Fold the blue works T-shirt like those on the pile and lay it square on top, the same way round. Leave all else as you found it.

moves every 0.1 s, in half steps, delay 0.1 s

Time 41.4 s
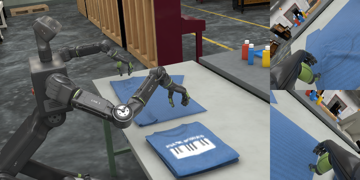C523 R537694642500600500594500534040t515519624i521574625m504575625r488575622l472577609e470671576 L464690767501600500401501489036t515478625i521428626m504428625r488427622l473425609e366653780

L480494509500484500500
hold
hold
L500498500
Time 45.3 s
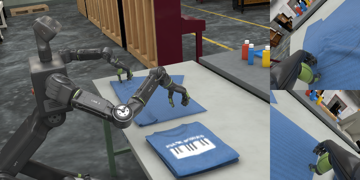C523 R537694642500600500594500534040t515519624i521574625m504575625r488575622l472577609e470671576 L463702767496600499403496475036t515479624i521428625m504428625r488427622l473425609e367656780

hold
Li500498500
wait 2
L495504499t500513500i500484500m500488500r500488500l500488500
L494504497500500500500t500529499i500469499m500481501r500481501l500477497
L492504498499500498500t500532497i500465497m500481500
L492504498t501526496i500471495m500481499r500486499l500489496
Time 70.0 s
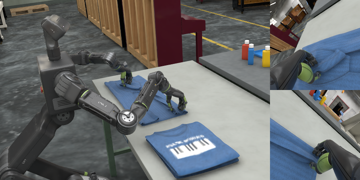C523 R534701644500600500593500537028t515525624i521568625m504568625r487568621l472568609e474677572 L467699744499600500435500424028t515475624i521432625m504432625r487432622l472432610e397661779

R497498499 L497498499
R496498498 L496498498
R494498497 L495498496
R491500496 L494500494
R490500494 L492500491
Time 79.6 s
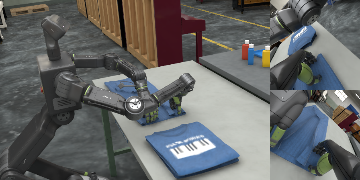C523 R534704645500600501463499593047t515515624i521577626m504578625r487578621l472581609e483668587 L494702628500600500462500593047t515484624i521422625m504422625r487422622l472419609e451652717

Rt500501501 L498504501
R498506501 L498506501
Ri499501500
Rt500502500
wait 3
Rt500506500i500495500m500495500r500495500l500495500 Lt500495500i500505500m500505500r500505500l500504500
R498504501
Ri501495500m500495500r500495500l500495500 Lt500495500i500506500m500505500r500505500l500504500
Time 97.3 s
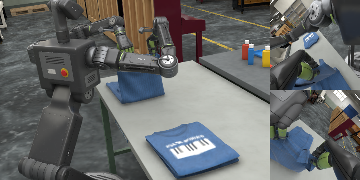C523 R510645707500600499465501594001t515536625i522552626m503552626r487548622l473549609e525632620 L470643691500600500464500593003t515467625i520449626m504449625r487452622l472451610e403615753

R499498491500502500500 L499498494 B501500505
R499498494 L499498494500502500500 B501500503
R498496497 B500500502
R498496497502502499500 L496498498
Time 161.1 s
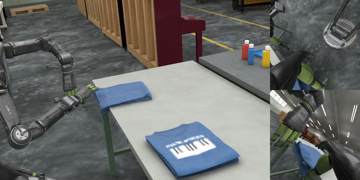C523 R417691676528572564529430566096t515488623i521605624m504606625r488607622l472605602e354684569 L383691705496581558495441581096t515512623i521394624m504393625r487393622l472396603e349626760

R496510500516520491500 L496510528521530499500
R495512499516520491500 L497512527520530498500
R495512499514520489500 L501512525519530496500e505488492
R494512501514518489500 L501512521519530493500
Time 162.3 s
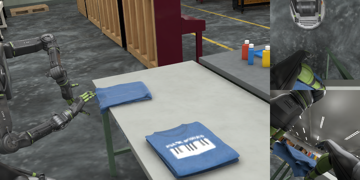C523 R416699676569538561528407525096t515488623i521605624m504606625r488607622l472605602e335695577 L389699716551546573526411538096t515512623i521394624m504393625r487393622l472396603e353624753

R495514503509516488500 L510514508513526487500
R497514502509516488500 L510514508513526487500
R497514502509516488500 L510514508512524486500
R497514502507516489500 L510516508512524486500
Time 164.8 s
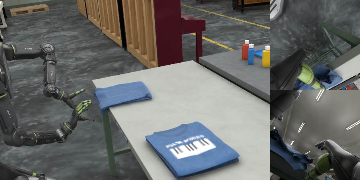C523 R416710676595501532501400500096t515488623i521605624m504606625r488607622l472605602e333702604 L401709721595500532500400500096t515512623i521394624m504393625r487393622l472396603e346640761

R515502514501500495500 L515508505507500480500e485548497
R528502516503500494500 L521512508508500474500e482554497
R537500515503500494500 L528514512510500473500e483554491
R542500517501500495500 L532514511510502473500e490544487
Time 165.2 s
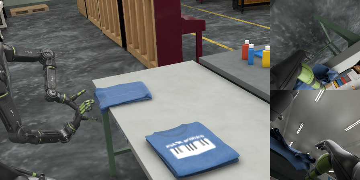C523 R421710679595496532497400499096t515488623i521605624m504606625r488607622l472605602e338701609 L405711723594484532485401495096t515512623i521394624m504393625r487393622l472396603e343648761

R547498516501500495500 L538510513509502476500e490538487
R550498517 L543504514506500483500e489530490
R548496518501500497500 L545498517505500488500
R544494516 L544490516
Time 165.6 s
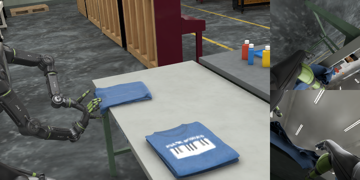C523 R432710683595492532493400498096t515488623i521605624m504606625r488607622l472605602e348697619 L414713726590468530469405490096t515512623i521394624m504393625r487393622l472396603e341657758

R538490513 L539480514
R526486508 L530474512498500501500
R515484505 L521476508498500504500
R505484501 L508480502499500505500
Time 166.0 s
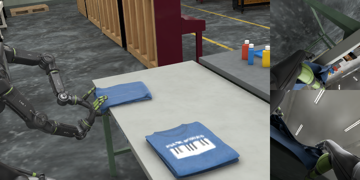C523 R439708686594492532492400498096t515488623i521605624m504606625r488607622l472605602e355693626 L422709730589467530468406490096t515512623i521394624m504393625r487393622l472396603e342655758

R496484498 L496484498499500505500
R487490494 L487488494499500505500
R481494491 L482492492499500505500
R476494491 L479494492498500504500
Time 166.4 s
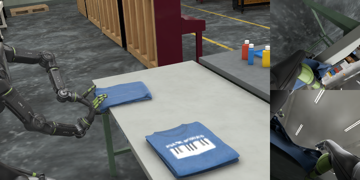C523 R438706685595492532493400498096t515488623i521605624m504606625r488607622l472605602e354694623 L421706729591471530473404491096t515512623i521394624m504393625r487393622l472396603e342652759

R479494492 L480494493499500503500
R487496494 L485494495499500503500
hold
R497498499
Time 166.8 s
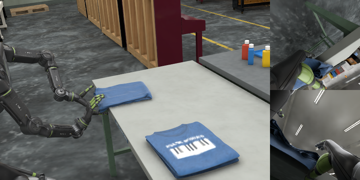C523 R435706684595492532493400498096t515488623i521605624m504606625r488607622l472605602e350696619 L418706728592474530475403492096t515512623i521394624m504393625r487393622l472396603e341651761

hold
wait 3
L498498497
hold
L499498498
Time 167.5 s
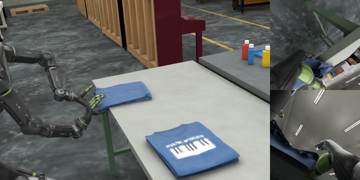C523 R435706684595492532492400498096t515488623i521605624m504606625r488607622l472605602e350696619 L418706728592474531475403492096t515512623i521394624m504393625r487393622l472396603e341651761

hold
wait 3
R500498500499500503500t500505501i500491501m500494500r500495500l500496502 L503498501499500505500t500491501i500505501m500506500r500505500l500504502
R500500500 L505498501495500512500
R502502499499500503500t500506501i500492501m500494500r500495500 L505496501495500515500t500492501i500507501m500506500r500504500l500504502
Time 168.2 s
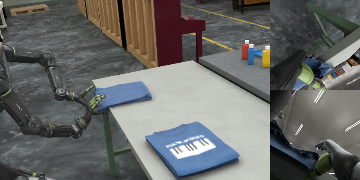C523 R435706684595493532494400498096t515491624i521600625m504603625r488604622l472603603e350697619 L419706728592477531478403493095t515507624i521398625m504396625r487396622l472399604e341651761

R502500499499500503500t500507500i500494500m500494500r500495500 L505496501495500515500t500494500i500505500m500506500r500504500l500505502
R502498499499500503500i500494500m500494500r500495500l500496502 L505496501496500514500t500494500i500505500m500506500r500504500l500505502
R500500500499500503500t499505500i500495500m500494500r500495500l500487505 L506498503496500514500t500495500i500504500m500506500r500504500l500506502
R500500500499500503500t500506500i500494500m500495500r500495500l500482505 L505498501495500515500t500494500i500504500m500505500r500504500l500506501
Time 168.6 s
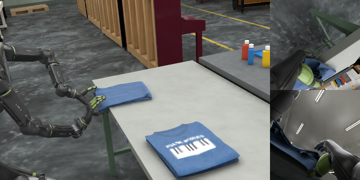C523 R435706684595495532496400498080t515498624i521591625m504596625r488597622l472599605e350697619 L420706728594488531489401496079t515498624i521405625m504404625r487401622l473409609e342647762

R500500500499500503500t500507500i500494500m500495500r500495500 L505496501495500515500t500494500i500505500m500505500r500504500l500503500
Rt500506500i500495500m500495500r500495500l501492501 L503496501t500495500i500504500m500505500r500505500l499500499
Rt500506500i500495500m500495500r500495500l500494500 L500498500499500503500t500495500i500504500m500505500r500505500
R499498498t500506500i500495500m500495500r500495500l500495500 L500498500t500496500i500504500m500505500r500505500l499497498
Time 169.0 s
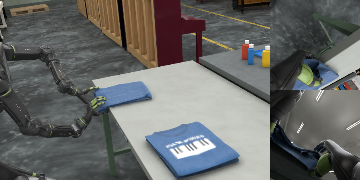C523 R436707684595497532497400499068t515505624i521585625m504589625r488591622l472582609e349697618 L421707729595497531497400499067t515492624i521410625m504410625r487407622l474417611e342644763

Rt500501500i500495500m500495500r500495500l500495500 Lt500496500i500504500m500505500r500505500l499497498
Ri500495500m500495500r500495500l500495500 Lt500496500i500504500m500500501r500505500l499492498
Ri500495500m500495500r500495500l500495500 Lt500496500i500505500r500505500
Ri500495500m500495500r500495500l500495500 Lt500496500i500505500r500505500
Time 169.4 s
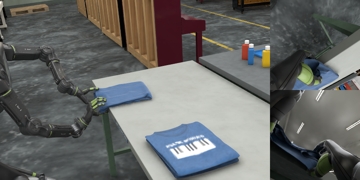C523 R436707684595497532497400499061t515505624i521579625m504583625r488585622l472575609e349697618 L421707729595498531498400499059t515488624i521415625m504412626r487413622l473414610e342644763

Ri500495500m500495500r500495500l500495500 Lt500496500i501500500m500500499r500505500
Ri500495500m500495500r500495500l500495500 Lr500505500
Ri500495500m500495500r500495500l500495500 Lt500497500r500505500
Ri500495500m500495500r500495500l500495500 Lt500497500i499503500m500502500r500501500
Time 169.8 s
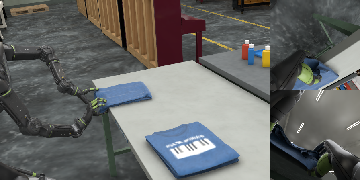C523 R436707684595497532497400499055t515505624i521572625m504577625r488579622l472569609e349697618 L422707729595498531498400500056t515483624i522414625m504411625r487419622l472410609e342644763

Ri500495500m500495500r500495500l500495500 Lt500493499i499505500m500503500r500499500
Ri500495500m500496500r500495500l500495500 Lt500493499i499506500m500504500
Ri500495500m500496500r500495500l501495500 Lt500492499i500507500m500505500
Ri500495500m500496500r500495500l501495500 Lt500493499i500508500m500505500r500501500
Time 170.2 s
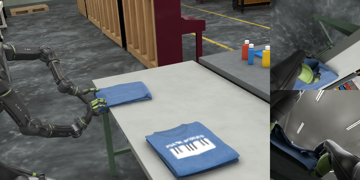C523 R436707684595497532497400499048t515505624i521566625m504571625r488573622l472562609e349697618 L422707729595498531498400499048t515477624i521415626m504412625r487419622l472409609e342644763

Ri500495500m500496500r500495500l500495500 Lt500493499i500509500m500506500r500502500
Ri500495500m500496500r500495500l500495500 Lt501493498i500510499m500507499r500503500l500501500
Ri500495500m500496500r500495500l500495500 Lt501493498i500511499
Ri500495500m500496500r500495500l500495500 Lt501494499i500512499m500508499r500502500
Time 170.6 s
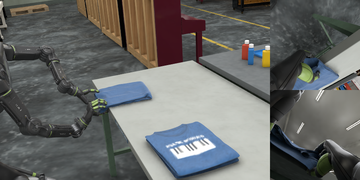C523 R436707684595497532497400499043t515505624i521560625m504566625r488566622l472556609e349697618 L422707729595498531498400500039t516469622i521416626m504413625r487421622l472410609e342644763

Ri500494500m500496500r500495500l500495500 Lt500494499i500513499l500502500
Ri500494499m500496500r500495500l500495500 Lt500494498m500509499r500502500
Ri500493499m500496500r500495500 Lt501493498i500515498l500502501
Ri500494499m500496500r500495500 Lt501493498m500510499l500502500
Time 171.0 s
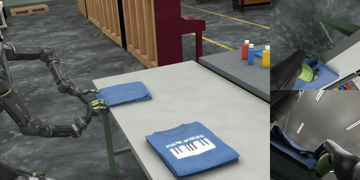C523 R436707685595497532497400499038t515505624i521555626m504561625r488560622l472550609e349697618 L422707729595498531498400500035t516465621i521417626m504414625r487423622l472413609e342644763

Ri500494499m500495500r500495500 Lt501493498i499516498l500501500
Ri500494498m500495500r500495500 Lt501493498i499517498m500511499r500501500
Ri500498499m499495500r500495500 Lt501492498i499518498l500501500
Rm499495500r500494500 Lt501492497m501512498
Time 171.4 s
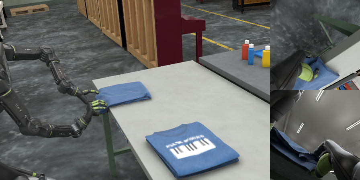C523 R436707684595497532497400499034t515505624i521552626m504556625r488554622l472549609e349697618 L421707729595498531498400500031t516462621i521417626m504414626r488424622l472414609e342644763

Rm500495500r500494500 Lt501492497i500519497r500501500
Rm500494500r500495499 Lt501491497i500520497m501513498l500501500
Rm500494499 Lt501491497i500521497
Rt500517499i499495498m500497498 Lm500514498l500501500
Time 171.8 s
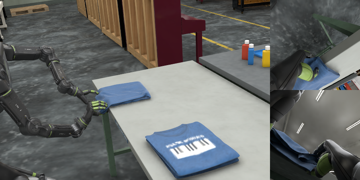C523 R435707684595497532497400499032t515505624i521553626m504552627r487549622l472549609e349697618 L421707729595498531498400500028t516459620i521417626m504414626r488425622l473416609e342644763

Rt501531497i499489496m501494496 Lt501490495i499521496m500515497r500501500
Rt503541491i498482492m502490494 Lt501489495i499510498m500520497r500503500l500501500
Rt503534490i498480492m501488495 Lt502488495
Rt502526491i497479491m501487495 Lt502488495i500509498m500520496l500501500
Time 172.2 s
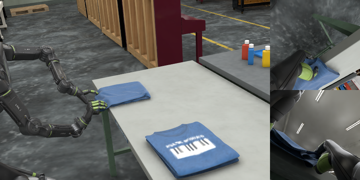C523 R435706684595496532497400499004t516531622i522550625m505550625r487549622l472549609e349697618 L421707729595497531498400499018t516456619i521434624m504412627r488427622l473417609e343644763

Rt502526490 Lt502487494m500520496r500502500l500501500
Rt503529489 Li500509497m500521496r500502500
Ll500501500
hold
Rt503529488 Ll500501500
hold
R499504498 L499496498l500501500
R495502496 L496494498
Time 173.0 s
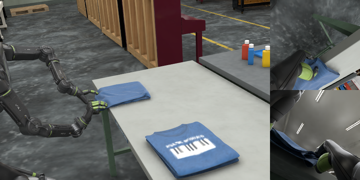C523 R435706685595496532496400499003t516531623i521549625m502549627r487549622l472549609e349697618 L421707729595498531498400499017t516456619i521435624m504412627r488429622l472419609e343644763

R492502495 L494494497l500501500
R490500494 L491492496
L491496496t502486494i500511498m500514497r500503500l500501500
R496500498 L494502497t502485493i500512497m500505499r500504500
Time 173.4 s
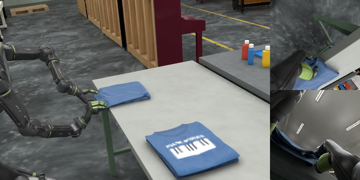C523 R434706684595497532497400499003t516531623i521549625m502549627r487549622l472549609e348698617 L421705728595497531497400499006t517454619i521435623m504431623r488429622l472420609e342644764

Li499513497m500504500r500504500l500501500
Lt502484492i499514496m500505499r500504500l500501500
L497500499t502483492
Lm500505499r500503500l500501500
Lt502482491i500515495r500503500l500501500
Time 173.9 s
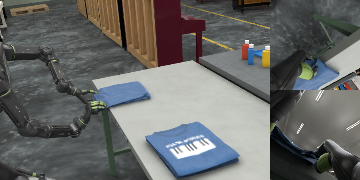C523 R434706684595497532497400499003t516531623i521549625m502549627r487548622l472549609e348698617 L420706728595497531497400499004t517454620i521436624m504435623r488434622l472421609e342644764

Lt502482491
Lt502481491m501505498r500503499l500501500
Li499516495l500501500
hold
Lt502481490m500506498r500502500l500501500
Lr500502500l500501500
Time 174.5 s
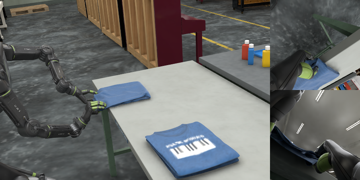C523 R434706684595497532497400499003t516531623i521549625m502549627r487548622l472549609e348698617 L420706728595497531497400499003t517454620i522436625m505435624r487437622l472423609e342644764

hold
Li499517494l500501500
Lt502480490l500501500
Ll500502500
hold
Lt502480489m500507498
R499494498 L500492500l501502500
R499484498499500503500e498504485 L500482500r500502500e505482501
R499472498499500505500e493506476 L500470500499500505500i498518494e505472504
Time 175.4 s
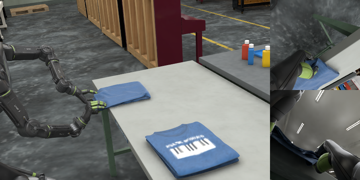C523 R434705684595497532497400499003t516531623i521549625m502549627r488548622l472549609e348698616 L420705728595497531497400499003t517453621i522436625m504436625r487438622l472426609e342644764

R500458500498500508500e487506475 L502458499498500508500l500501500
R503446501496500509500 L504446500496500509500l500501500
R506438503495500512500 L509440504495498512500t502479489
R511436503496500514500 L514436504495498515500l500501500
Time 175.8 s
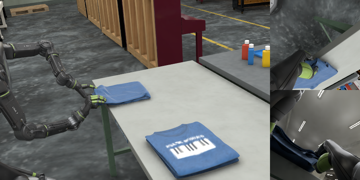C523 R435696684595505531504400502003t516531623i521549625m502548626r488548622l472549609e345699611 L421696728595504531504400502003t517453621i520435625m504436624r487439622l473427609e343636766

R514434504496500514500 L516434504495500515500l500502500
R515438505496500514500 L517436506496500514500
R515446505496500514500 L516444507495500512500
R509460504496500509500 L512460505496500509500m500507497l500502500
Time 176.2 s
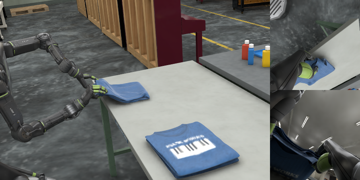C523 R439683685594516531516401505003t516530623i521549625m502548626r488548622l472549609e340700611 L424683730594516531515401505002t517453621i520435625m504436625r487439622l472429609e343625767

R503480501 L505480501i500519493
Ll500502500
L499498498l500502500
Ll500502500
Ll500502500
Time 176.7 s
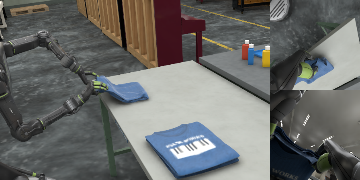C523 R440680686593519531518402506003t516530623i521549625m502548626r488548622l472549609e338701614 L426679730593519531518402506002t517453621i520435625m504436625r487439622l472432609e343621767

Ll500502500
Ll500502500
R499496498e520498483 Ll501502499
Re536494470 Ll501503499
Re541490467
Re542486466 Ll500501500
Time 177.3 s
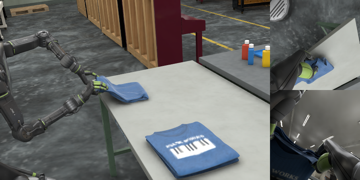C523 R440679686593519531518402506003t516530623i521548625m502548626r488548622l472549609e342700611 L426680730593519531518402506002t517453621i520435625m504436625r487439622l473436609e343621767

Re544484469
R503486501501500502500e532488483 L501486502499500503500
R506470503499500505500e514496501 L506470503498500504500r500502499
R509458504497500506500e510496508 L511458503498500504500
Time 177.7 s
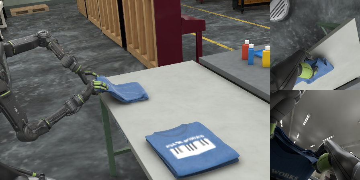C523 R440679686593520531519402506003t516530623i521548625m502548626r488548621l472549609e350697605 L426679730593520531519402506002t517453621i520435625m504436625r487439622l473437609e342620767

R509454504499500505500e516492504 L509456504499500505500
R509452504499500505500e526488501 L511452503499500505500
R511452503499500505500e524490505 L511450503499500505500
R510448501499500505500t503530488e525490506 L511448503497498506500
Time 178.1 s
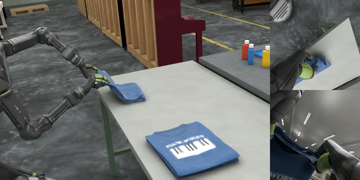C523 R443670687592525531523403508003t516530623i521548625m502548626r488548621l472549609e354696606 L428670731592524530523403508002t517453621i520435625m504436625r487439622l473437609e342615767

R508446502499500505500e534484503 L511446503497498506500
R509446504497500506500e539480503 L511446503499500505500
R511446503497500506500 L511444503499500505500
R511444503499500505500 L509446504499500505500
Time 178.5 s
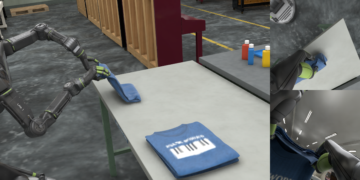C523 R445659688591529530528404509003t516530623i521548625m502548626r488547621l472549609e361692607 L431659732591529530528404510002t517453621i520435625m504436625r487439622l473437609e342609766

R509446504499500505500 L509446504499500505500
R506446503499500505500 L510446506499500505500
R508448502499500505500 L511448503499500505500e504474486
R511450503499500505500 L511450503499500505500e504474484
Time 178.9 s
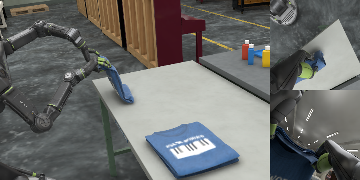C523 R448648689589534530532406511003t516530623i521548625m502548626r488547621l472549609e368688609 L434647733589534530532406511002t517453621i520435625m504436625r487439622l473437609e342604764

R511452503499500505500 L511452503499500505500
R508456502499500505500 L509456504499500505500
R508458502499500505500 L509458504498500504500
R505470501498500504500 L506472503498500504500
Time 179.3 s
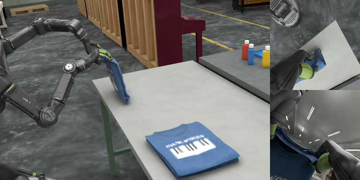C523 R451638690588538529536408512003t516530623i521548625m502548626r488547621l472549609e375682612 L436638734588538529537408512002t517453621i520435625m504436625r487439622l473437609e343599761

hold
L499496498
R497498499
hold
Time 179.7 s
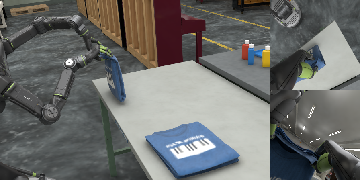C523 R452634690587540529538408513003t516530623i521548625m502548626r488547621l472549609e378679613 L437634734587540529538409513002t517453621i521435625m504436625r487439622l473437609e344598759

hold
hold
hold
R497494499 L497496499
